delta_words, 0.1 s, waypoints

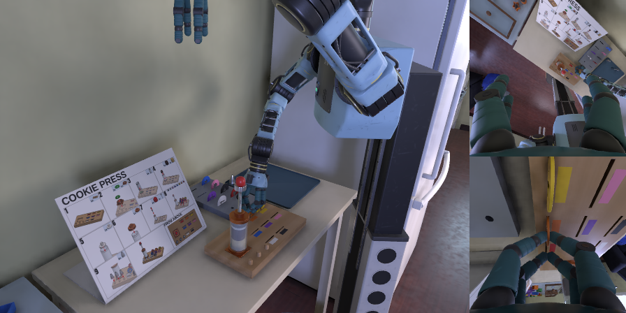R 66 678 1062, -19 91 -36, 83 -5 -56, 0, tips 19 -6 131, 19 8 131, -19 5 130, -19 -6 130. L -86 76 785, 0 100 0, 2 0 100, 112, tips 19 66 131, 19 -66 131, -19 -66 131, -19 66 131. Base. Camera 745, 1 41 91, 100 -2 0

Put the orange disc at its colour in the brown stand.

R right 0 tipaway 0 open 1t500498500i500501500m500501500r500498500 L right 0 tipaway 0 B500500500
